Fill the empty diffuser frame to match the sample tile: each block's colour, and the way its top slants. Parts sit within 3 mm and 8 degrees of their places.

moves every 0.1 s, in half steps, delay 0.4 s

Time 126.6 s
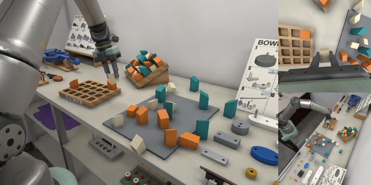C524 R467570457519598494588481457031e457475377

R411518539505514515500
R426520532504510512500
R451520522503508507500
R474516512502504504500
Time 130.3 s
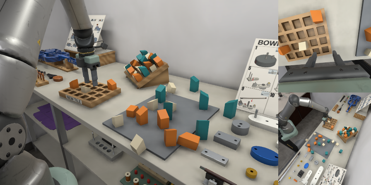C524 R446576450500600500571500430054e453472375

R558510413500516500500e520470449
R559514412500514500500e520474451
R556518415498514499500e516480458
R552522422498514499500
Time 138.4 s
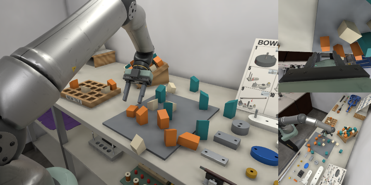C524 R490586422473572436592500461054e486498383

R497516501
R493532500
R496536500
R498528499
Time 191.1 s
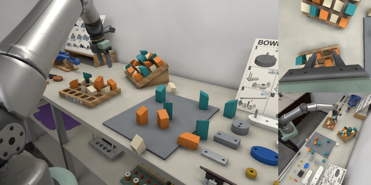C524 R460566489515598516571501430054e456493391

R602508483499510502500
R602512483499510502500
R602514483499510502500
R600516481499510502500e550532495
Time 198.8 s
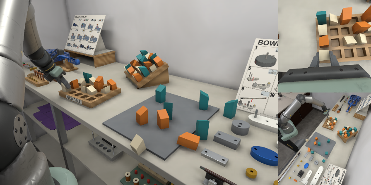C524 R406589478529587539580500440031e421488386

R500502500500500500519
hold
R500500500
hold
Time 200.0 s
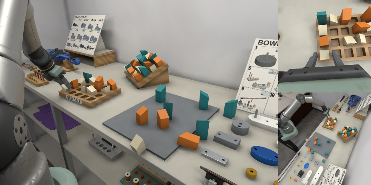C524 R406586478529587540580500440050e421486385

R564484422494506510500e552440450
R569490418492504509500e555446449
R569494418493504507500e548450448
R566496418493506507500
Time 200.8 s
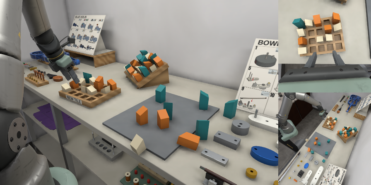C524 R426572454522592533577504436054e437463367

R568504420493506507500
R566504418493504507500
R567506417492504509500
R569508418490506508500
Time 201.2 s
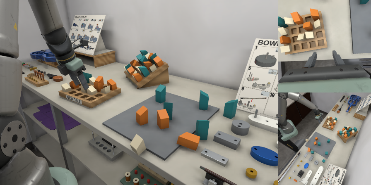C524 R441572435517595527574506433054e445455354

R566508418491506506500
R566508418493506507500
R566508418493506507500
R566510418491504506500
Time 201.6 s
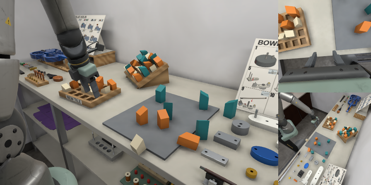C524 R456573417512597522571507430054e451450343

R566512418490504508500e524496468
R568514420490506508500e527498472
R566516418491506506500
R561518423493506507500
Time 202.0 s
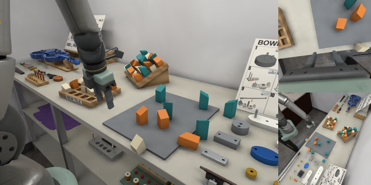C524 R471575399507598516567507426054e455447333

R558520428493504507500
R544522447493504503500
R527518467496502502500
R512510484
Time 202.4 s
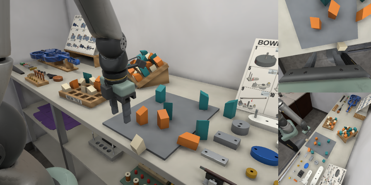C524 R485578381502599510564506423054e460447326

hold
R500500500
hold
R502502501
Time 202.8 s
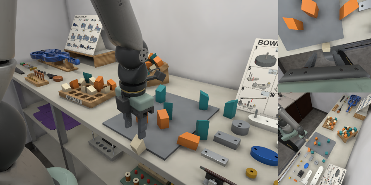C524 R495583369498600506562506421054e467448325

R502516501498500499500
R501532503
R499542502498500499500
R499542502
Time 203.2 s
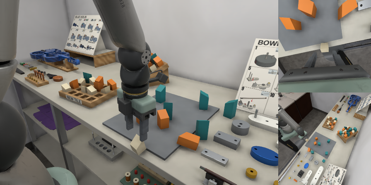C524 R496583368498600506562506422054e467448325

R499534502
R499524502
R500512500
hold
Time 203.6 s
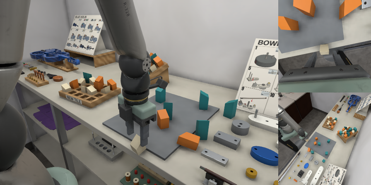C524 R496589368498600505562505421054e472451330

hold
R500500500501500498460
R500500500500500500460
R500500500500500500460
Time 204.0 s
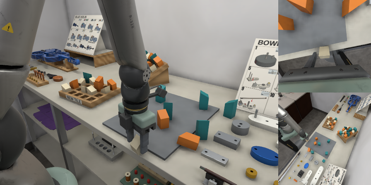C524 R496595369498600505562505422054e476454334

R500500500500500500490
R498496499500500500490
R499476502500500500490
R496452507497498501500
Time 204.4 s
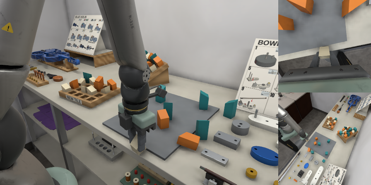C524 R496595369498600505562505421031e476453334

R486434519496496502500
R473426537495494504500
R459434555493492503500
R451446569493492503500e477494503
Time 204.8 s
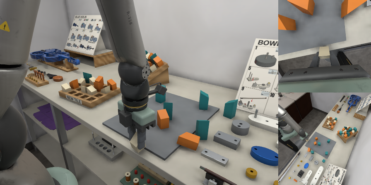C524 R495591369499600505562505422031e474452333

R447458575492494505500
R446466577494494506500
R442476580495494504500
R442480580495494504500
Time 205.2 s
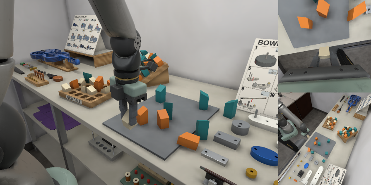C524 R488576378497600500566502425031e463448328

R441484581495492504500
R442488584495492504500
R443490582494494506500
R443494582494494506500e514532562
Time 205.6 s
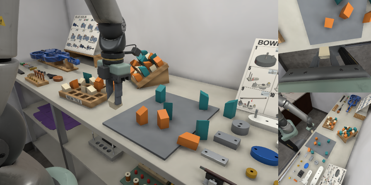C524 R476569396494600495569501428031e462449333

R440496583495494504500e512536566
R440498583495494504500
R441502581495494504500
R443504582495494504500
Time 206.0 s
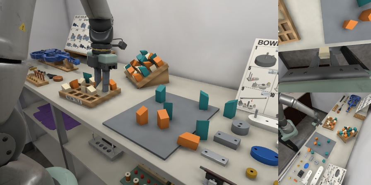C524 R463566414491599490573500431031e464453345

R440506583495492504500
R441510581497492505500
R445514579497494505500
R450516570495496504500e484566565
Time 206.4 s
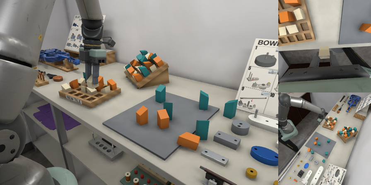C524 R450566432488598485576499435031e465462361

R462518554496496502500
R476516535
R489510514501498503500
hold
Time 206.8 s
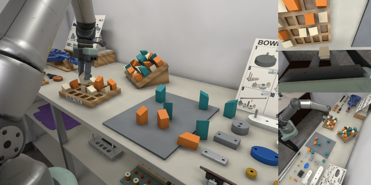C524 R438568450486597481579499439031e461475377

R500500500
hold
R500504500
R500520500501502498500
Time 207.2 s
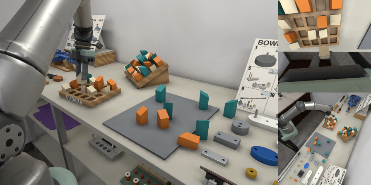C524 R433571456485597479580500441031e459484385

R498540499
R498556499
R500562500503500499500
R500552500
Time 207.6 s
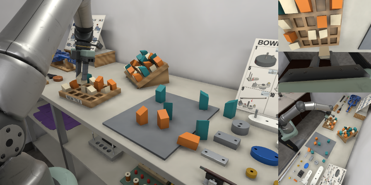C524 R433572456485597479580500440031e459484385

R500536500
R500526500
R500520500
R500518500
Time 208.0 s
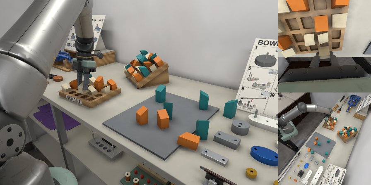C524 R433584456485597480580500440031e459488388

R498518499
R498510499
hold
hold
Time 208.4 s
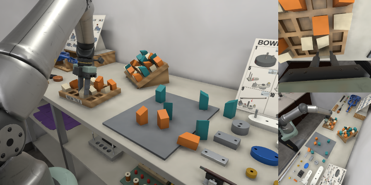C524 R433590456485597481580500440031e459490389

hold
R500502500500500500519
hold
R500500500
hold
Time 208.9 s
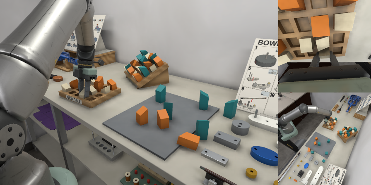C524 R433591456485597481580500440031e459491390

R500486500
R500460500
R508440495500496500500e510472480
R523430486504488500500
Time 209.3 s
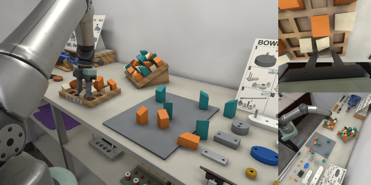C524 R433592456485597481580500440050e459491390

R545434472506480501500
R565446455509476501500
R580462446509474501504
R588474441507474500500
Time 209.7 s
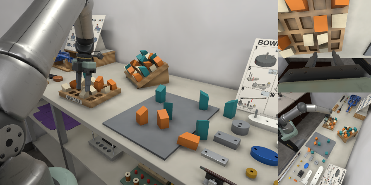C524 R434582455486597481581501442050e459488387

R590484440507474500500
R590490440507472500500e542464439
R591494439507472500500e539470440
R590498440507474497500e531472442
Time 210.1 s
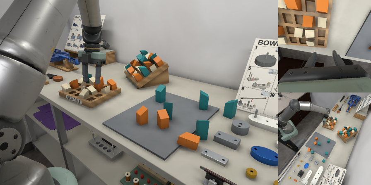C524 R449571445488598485591504458054e466475375

R589500439507474497500
R589502439505474499500
R591506439505474499500
R591508439507474497500
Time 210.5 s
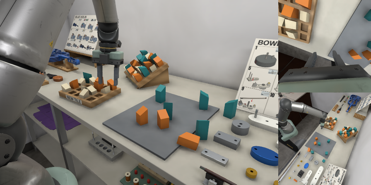C524 R469569432492599489597506478054e475466361

R589510439507474497500
R589512439507474497500e530494450
R588518441507474497500
R584520443505474496500
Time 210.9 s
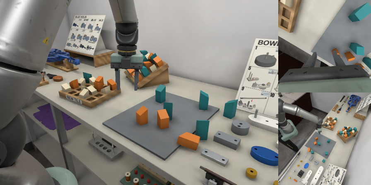C524 R489570418495600493600505499054e481461349

R569522453505478496500
R550520467504484498500
R528514482501492498500
R511506493
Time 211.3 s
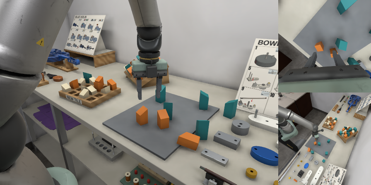C524 R509574405498600498598502519054e487460338

hold
R500500500
hold
R500508500500498500500
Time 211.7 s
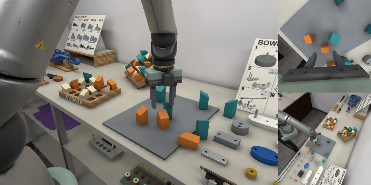C524 R518577398500600500596500529054e492461334

R500524500
R499538502
R499546502
R500544500
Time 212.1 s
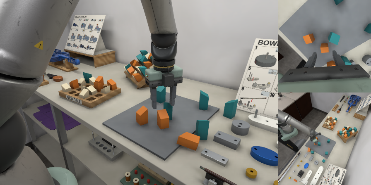C524 R518577398500600500596500529054e492461334

R500532500
R500518500
hold
hold
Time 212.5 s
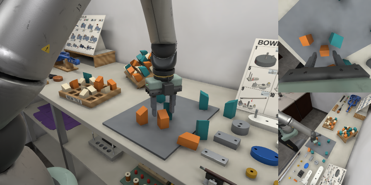C524 R518586398500600500595500530054e495464337

hold
R500500500501500498475
hold
hold
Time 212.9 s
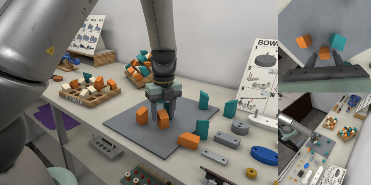C524 R518590398500600500595500530054e496466339

hold
R500486500
R500460500e490486478
R490436505500496500500
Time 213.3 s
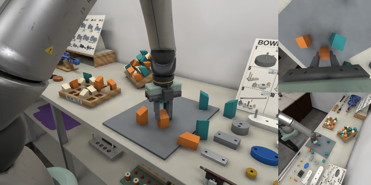C524 R518589398501600500595499530031e496466339

R475418518500488500500
R454418533499484502500
R436432543499484502500
R423450554500484500500
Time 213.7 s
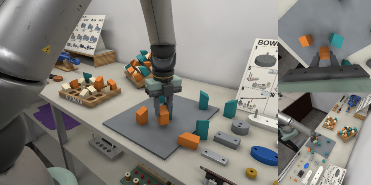C524 R518584398501600500595499530031e495464337

R418462558500486500500
R414472560500484500500
R412480559500484500500e487504532
R410484562500484500500
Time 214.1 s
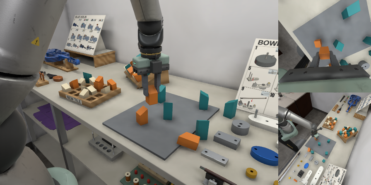C524 R506567406500600500591500541031e486458334

R413490562499484502500
R410494562501484503500
R411496561502486501500
R411498561500484500500
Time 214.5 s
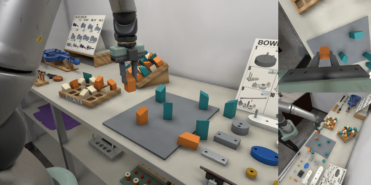C524 R487561420501600500586499551031e481457340

R410502562500484500500
R412506564500484500500e481534561
R411508561500484500500e479538562
R411510561502484501500e470540564
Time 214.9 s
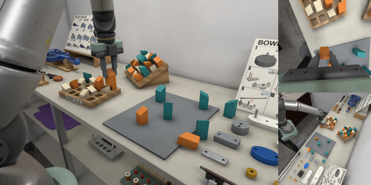C524 R468560433500600500579500561031e477461351

R410512562502486501500e464542563
R414516560501486498500e460546565
R416520557500484500500
R430520546502486501500
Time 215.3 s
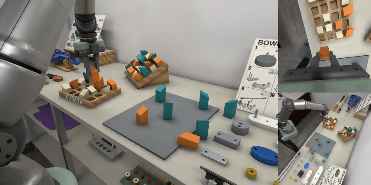C524 R448561447500600499571501571031e473468365

R454520533502492501500
R474514519500496500500
R489506507
hold
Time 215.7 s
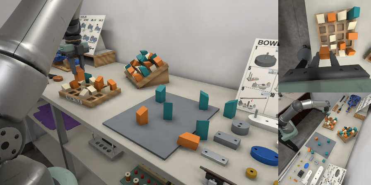C524 R429565460500600499562501578031e464479379

hold
hold
R502520501503498499500
R502542501
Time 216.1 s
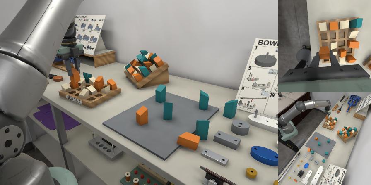C524 R424568464500600499560500580031e459484385

R502558501502500501500
R502562501
R500552500
R500538500
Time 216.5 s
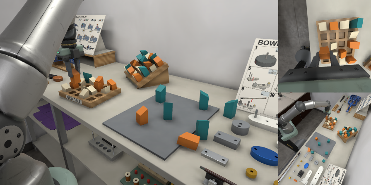C524 R424571464500600501559499581031e460484385

R500528500
R500520500
R500516500
R502516501
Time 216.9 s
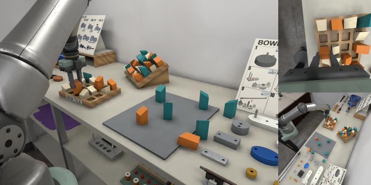C524 R424582464500600501559499580031e460488387

R500510500
R500504500
hold
hold
